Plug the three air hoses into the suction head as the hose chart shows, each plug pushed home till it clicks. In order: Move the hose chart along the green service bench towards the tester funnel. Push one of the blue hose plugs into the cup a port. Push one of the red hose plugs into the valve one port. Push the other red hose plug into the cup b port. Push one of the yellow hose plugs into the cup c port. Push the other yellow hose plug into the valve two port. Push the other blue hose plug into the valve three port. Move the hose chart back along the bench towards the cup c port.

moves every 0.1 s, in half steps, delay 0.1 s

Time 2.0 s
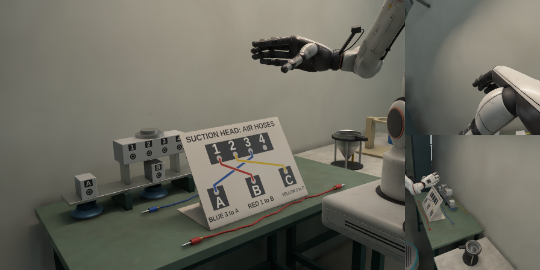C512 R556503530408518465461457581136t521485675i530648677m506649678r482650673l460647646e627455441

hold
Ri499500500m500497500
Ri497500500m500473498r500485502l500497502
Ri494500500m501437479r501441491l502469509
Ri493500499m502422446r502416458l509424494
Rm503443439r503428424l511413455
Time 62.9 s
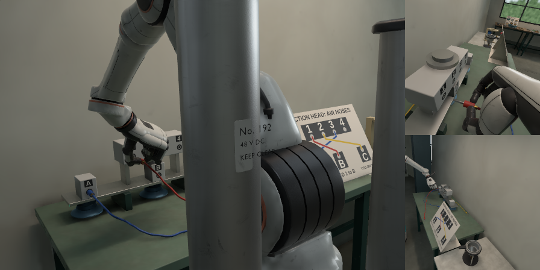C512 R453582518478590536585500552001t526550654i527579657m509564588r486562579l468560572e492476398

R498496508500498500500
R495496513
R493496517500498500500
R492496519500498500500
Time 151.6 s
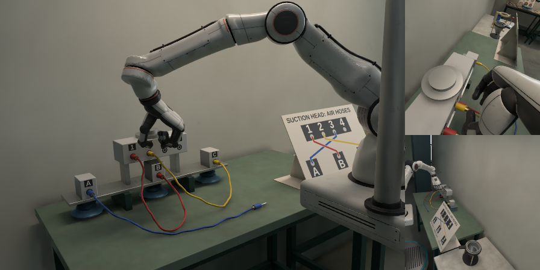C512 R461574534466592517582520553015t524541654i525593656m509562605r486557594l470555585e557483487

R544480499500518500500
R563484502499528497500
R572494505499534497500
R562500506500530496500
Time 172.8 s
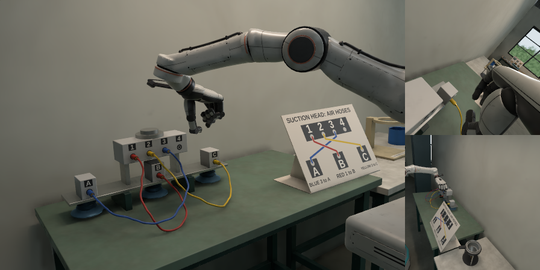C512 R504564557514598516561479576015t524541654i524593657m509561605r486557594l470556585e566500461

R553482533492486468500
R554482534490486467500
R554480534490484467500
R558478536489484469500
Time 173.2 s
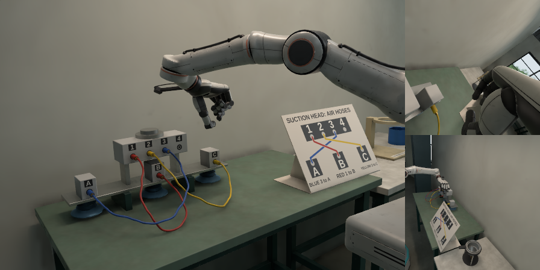C512 R516560564535593513546471584015t524541654i524593657m509561605r486557594l470556585e567502465

R558480536487486470500
R562480538486486472500
R562480540483484473500
R566474542482484474500
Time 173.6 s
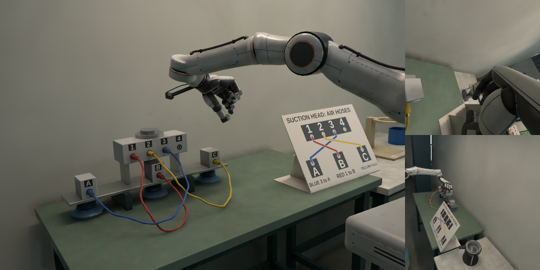C512 R529555572554583509529471591015t524541654i524593657m509561605r486557594l470556585e570502468

R568474546479484475500
R574472549477484479500
R576474548475484482500
R581470548475482484500
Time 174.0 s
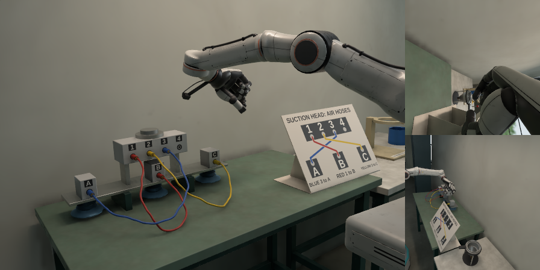C512 R545550582568573504513483598015t524541654i524593657m509561605r486557594l470556585e575501474

R581472548474482489500
R584470550472480492500
R586470551472478494500
R590470548472478496500
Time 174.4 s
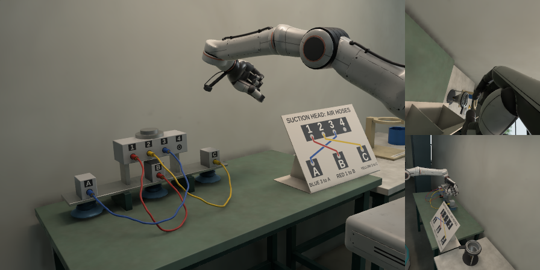C512 R562544592576565499498504600015t524541654i524593657m509561605r486557594l470556585e582499479

R589474546476478498500
R592474545475476500500
R594478541474476502500
R596482538476474503500
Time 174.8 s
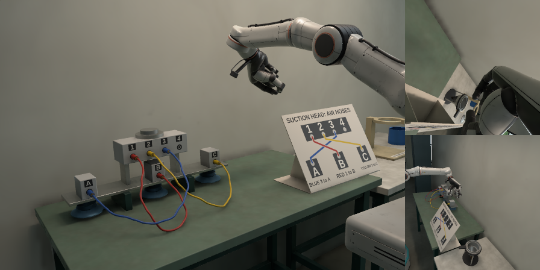C512 R582538603578563498482525595015t524541654i524593657m509561605r486557594l470556585e592497485

R597486534478474504500
R598494528477474506500
R595510522477476506500
R587536508479480505500
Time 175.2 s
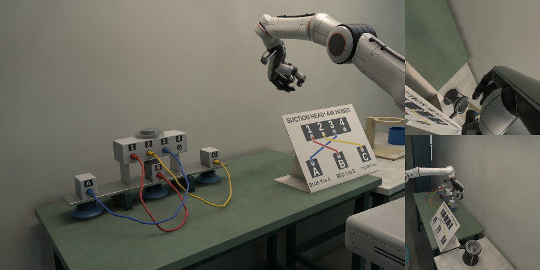C512 R602536611577564501464542583015t524541654i524593657m509561605r486557594l470556585e604497490

R570556492484488505500
R543552480
R519538478
R504518484
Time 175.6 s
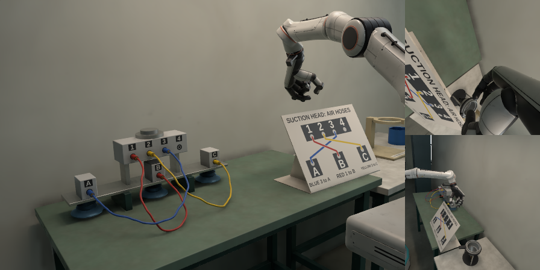C512 R617546611575566501455551573015t524541654i524593657m509561605r486557594l470556585e612492489

hold
hold
hold
hold
R499498497
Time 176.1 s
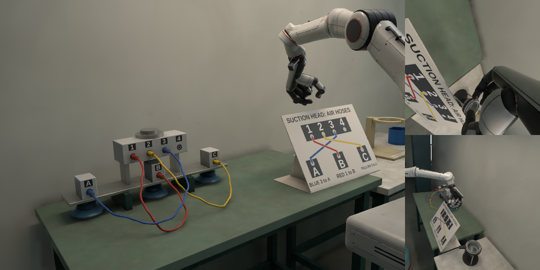C512 R618548609575566501455550574015t524541654i524593657m509561605r486557594l470556585e613489487

R497498496
hold
hold
hold
R504508493
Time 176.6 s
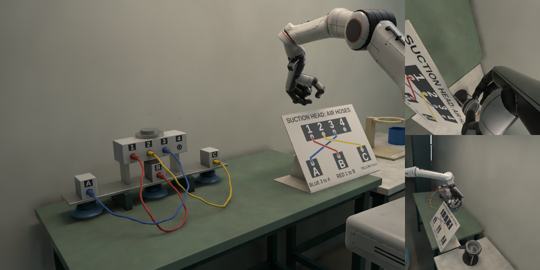C512 R617548609575566501455550574015t524541654i524593657m509561605r486557594l470556585e613489487

R507520488500498500500
R509530482
R510532481
R511536479501498503500
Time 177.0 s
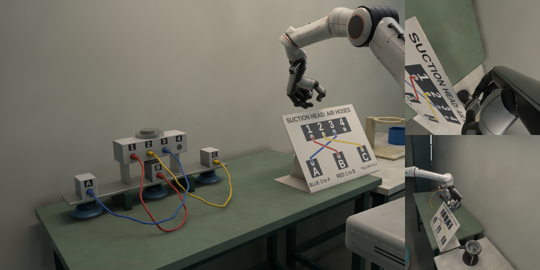C512 R618553607575566502454550573015t524541654i524593657m509561605r486557594l470556585e614486485

R513536480
R509530482
R507520488
R504510493
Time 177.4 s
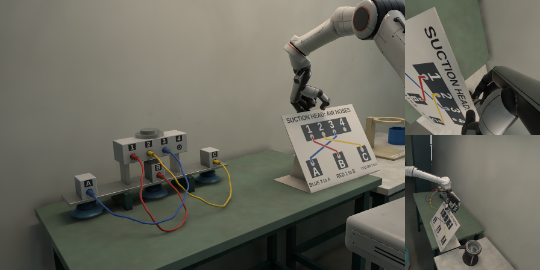C512 R621560603575567503453550573015t524541654i524593657m509561605r486557594l470556585e615482482

hold
hold
hold
hold
Rt500502500i500497500
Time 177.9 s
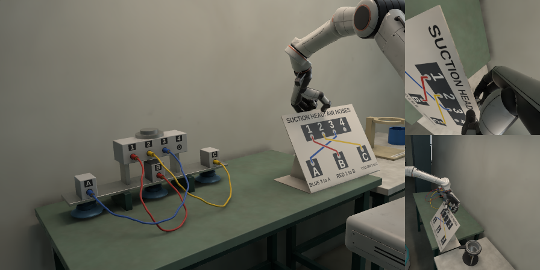C512 R621562603574567503453550573015t524541654i524593657m509561605r486557594l470556585e615482481

Rt500504500i500495500
Ri500495500
Rt500503500i501494500
Rt500502500i501494499
Rt500502500i501494499
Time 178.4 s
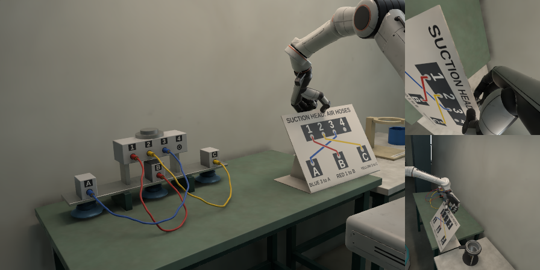C512 R621562603574567503453550573009t524545654i525588657m509561605r486557594l470556585e616482481

Rt500503500i500494500
Rt500503500i500495500
Rt500504500i500495500
Rt500504500i501494500
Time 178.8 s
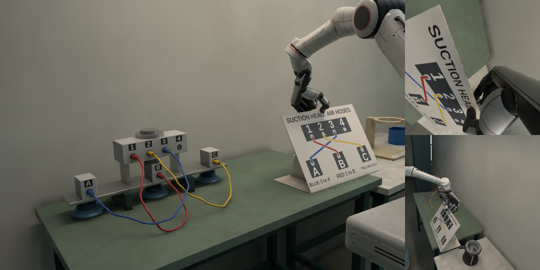C512 R621562603574567503453550573002t524548655i526582657m509561605r486557594l470556585e616482481

Rt500504500
Rt500504500i501495500
Rt500504500
Rt500504500
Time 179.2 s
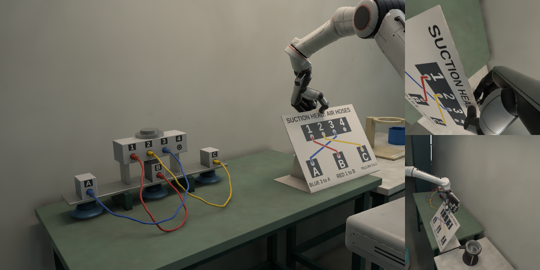C512 R621562603574567503453550573000t524552655i527576657m509561605r486557594l470556585e616482481

Rt500500499i500498499
Rt501509495i501490494m500500498r500500498l501500498
Rt503518490i504481488m500500496r500500496l501500496
Rt504524486i506476483m500500495
Ri505477484m500500495r500500496l501501496
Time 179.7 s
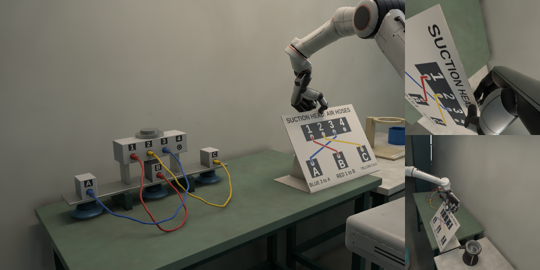C512 R621562603574567503453550573000t524555654i527574657m509561602r486557591l470556582e616482481

Rt503524486m500500495r500500496l501501496
Rm500500496r500500496
Rm500500496r499501496l500501497
Rm500500496r499501496l500501497
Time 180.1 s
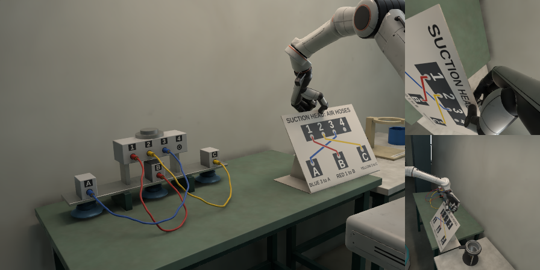C512 R621562603574567503453549573000t525555654i527574657m509562596r486557586l470557578e616482481

R499496497
R499488497m500501496r500501496l500501497
R500476496
R498464487
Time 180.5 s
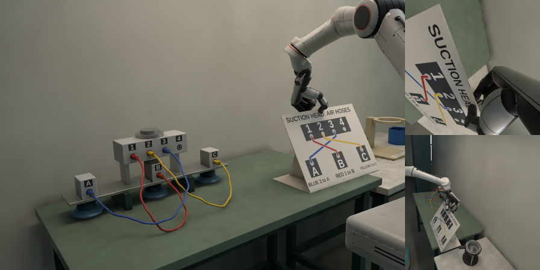C512 R621561603574567503453549573000t525555654i527574657m509562591r486558582l469558574e616482481

R491460475498500499500t503524486m500502498r500502498l500501499
R482470454
R475484437
R472494426i505476483r499502499
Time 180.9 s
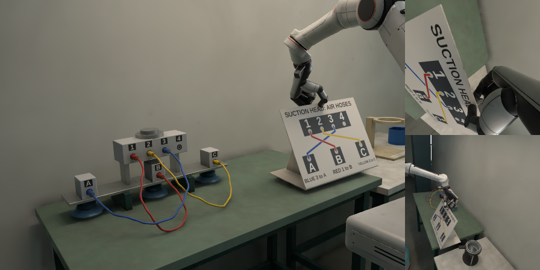C512 R618555596574567503453550573000t525555654i527574657m509564589r486560580l469559573e616477476

R470496425
R472498426
R472498426
R472498426
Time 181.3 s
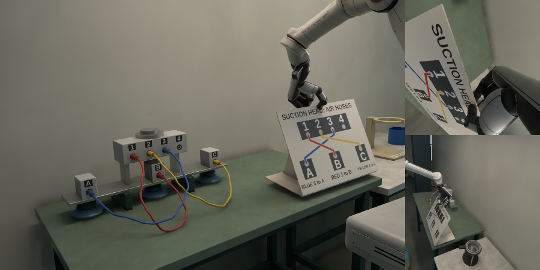C512 R612554580575567504453549573000t525555654i527574657m509564589r486561579l469559573e615468464

R473498429
R470498429
R467498430497504501500
R465498429
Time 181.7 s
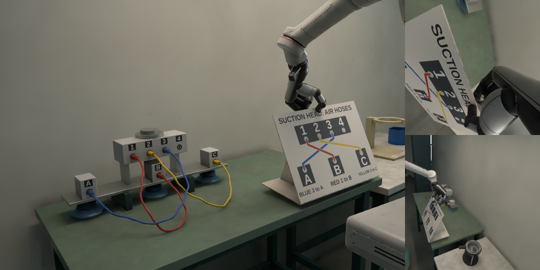C512 R606555565575567503453549573000t525555654i527574657m509564589r486561579l469559573e616462453

R462500432
R458500434
R454498437
R453498440498502499500
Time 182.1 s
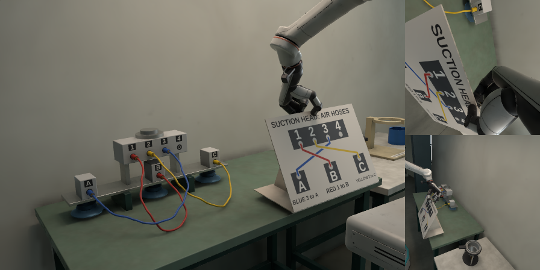C512 R597555550574567503453549573000t525555654i527574657m509564589r486561579l469559573e616459444

R449500443
R445500446
R443498449
R440500452497502501500
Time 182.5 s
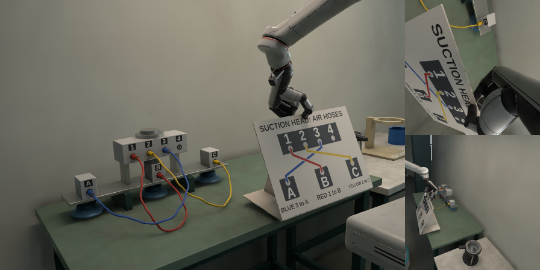C512 R585555538575566503454549574000t525555654i527574657m509564589r486561579l469559573e615458439

R440500454
R440500456
R437500457
R437500457
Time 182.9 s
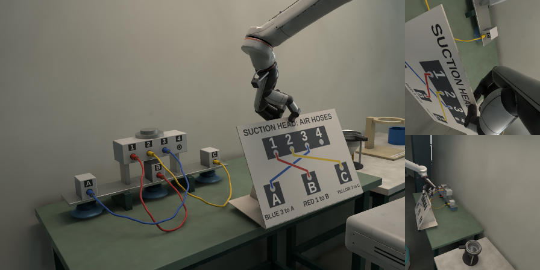C512 R572556528575567502454549574000t525555654i527574657m509564589r486561579l469559573e612459438

R437500457497502501500
R440500456
R442498460
R449498464498502499500
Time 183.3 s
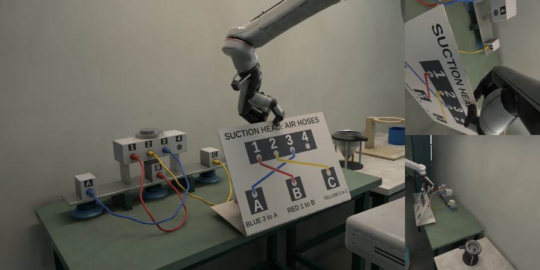C512 R558556519575567501454550574000t525555654i527574657m509564589r485561579l469559573e606460438

R459498471
R474500481
R484498487
R495498493
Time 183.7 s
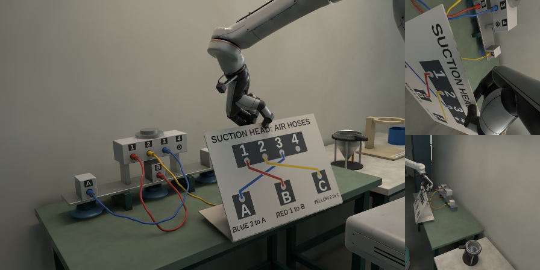C512 R549556514575566501455550574000t525555654i527574657m509564589r486561579l469559573e601462438

hold
hold
hold
hold
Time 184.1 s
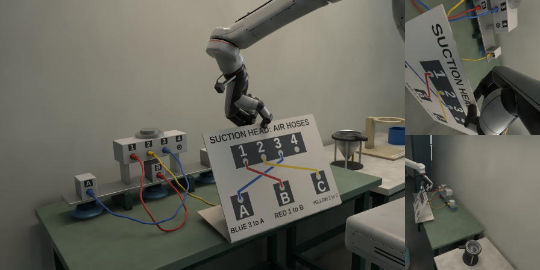C512 R549556513575566500455550574000t525555654i527574657m509564589r485561579l469559573e601462438

hold
R504496500
R506496501
hold
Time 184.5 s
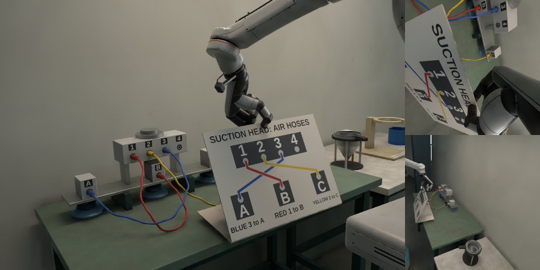C512 R549556513575566500455550574000t525555654i527574657m509564589r486561579l469559573e601462438

R503498499
hold
R502498501
R497502505498498499500
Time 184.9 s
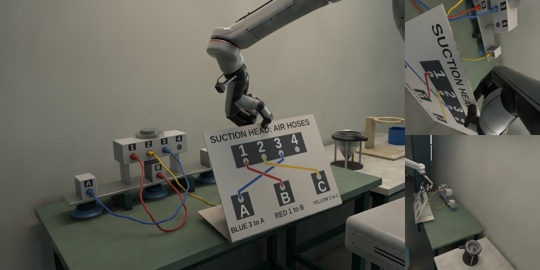C512 R549556513575566500455550574000t525555654i527574657m509564589r486561579l469559573e601462438

R493508512496498498500
R488512518495496497500
R483512523
R481510526498498499500
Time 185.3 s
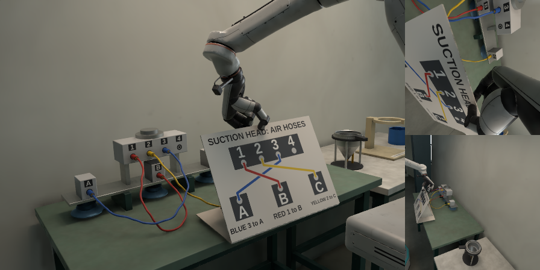C512 R547559516576565500455553572000t525555654i527574657m509564589r485561579l469559573e598464441

R480506528499498502500
R482502529501498503500
R482500529504498505500
R480500528
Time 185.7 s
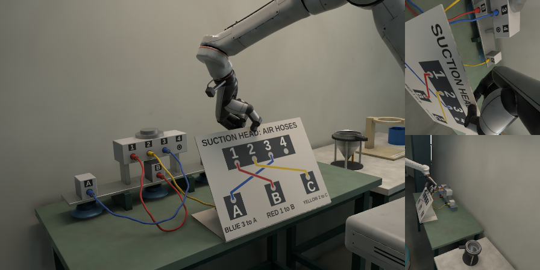C512 R542560523576565501454553571000t525555654i527574657m509564589r486561579l469559573e593467445

R480498528505500503500
R482498529505500503500
R481496531505500503500
R481498531504500505500
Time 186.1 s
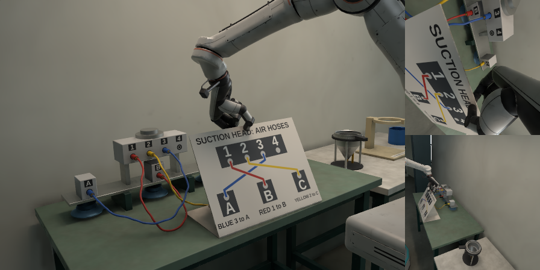C512 R537561529574567503452549573000t525555654i527574657m509564589r486561579l469559573e589470448

R481498531506500506500
R482496529507500504500
R481496526505500503500
R485498524504498505500
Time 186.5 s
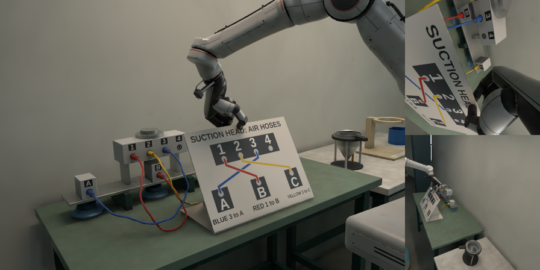C512 R532561536573568506452545575000t524555654i527574657m509564589r485561579l469559573e586474451

R490498519
R494498511504500502500
R497500505
R499500502
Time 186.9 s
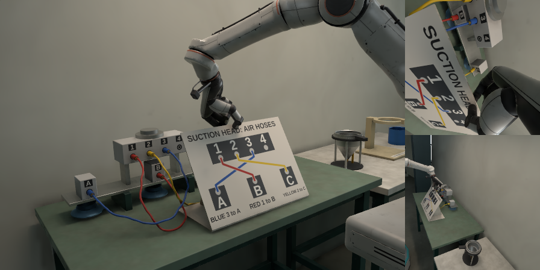C512 R529561540572569507451543576000t524555654i527574657m509564589r485561579l469559573e584476453

hold
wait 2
Rt501512494i502487493
R503496499t499500500i500499500
R503494499t500499500i500501500
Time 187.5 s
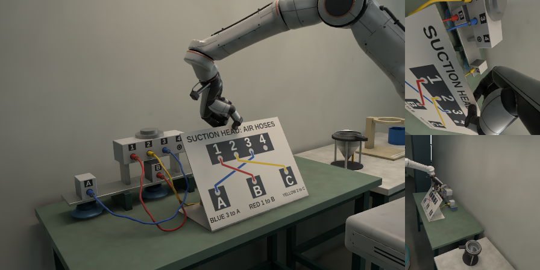C512 R529562540571569508450542576000t524555654i527574657m509564589r485561579l469559573e584476454

R502494501t500498500i500502500
R502494501t501498499i500502499
R502494501t500497499i500502499
Rt500492500i499511499m500498506r500498505l501498503
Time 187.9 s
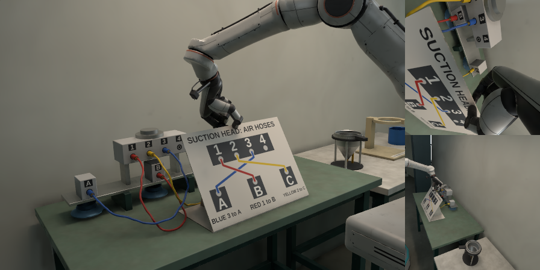C512 R529561541571569508451542576000t524553654i526576658m509564589r486561579l469559573e583476454

R502494501t500487502i498517499m500499505l500498504
R500490504i498514500m500499508r500497510l501497508
R498482508t500495500i499507500m500500509r500499506l501499504
R496474512m500500508r500500505
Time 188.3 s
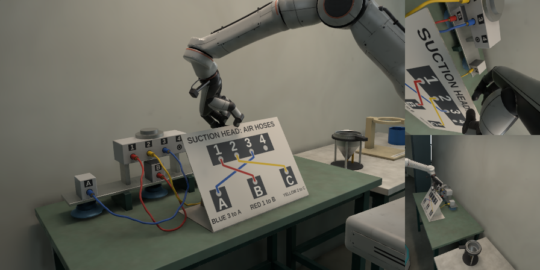C512 R528560541571570508450542576014t524542656i525592656m509563595r486559585l469557577e583477454

R492464514m500499507r500500503l500500502
R491460516r500500503
R491454518r500500503l500500502
R496440512m500500501r500499502l501500502
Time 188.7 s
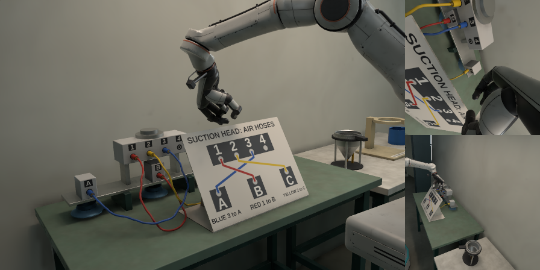C512 R526553544571570508450542576015t524541654i525593657m509562604r486558591l469556581e582479456

R503424499r500499502l501500502
R514416483
R523424469l500499502
R529432459
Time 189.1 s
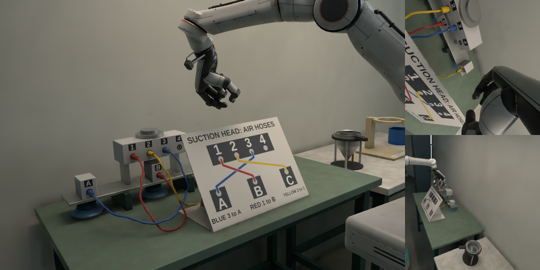C512 R526538544571570508450542576015t524541655i525593657m509562605r486557593l470556583e583478455

R532440454
R530448457l501500500
R526458464
R518472475
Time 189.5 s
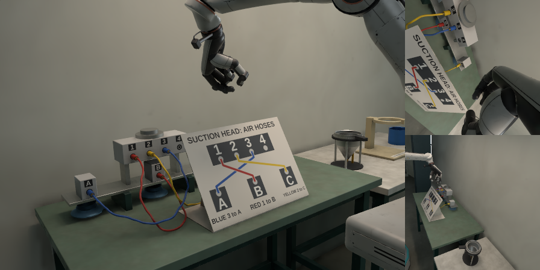C512 R532525536571570508450542576015t524541655i525593657m509562605r486557594l469555585e590470448

R513484484
R508492493
hold
hold
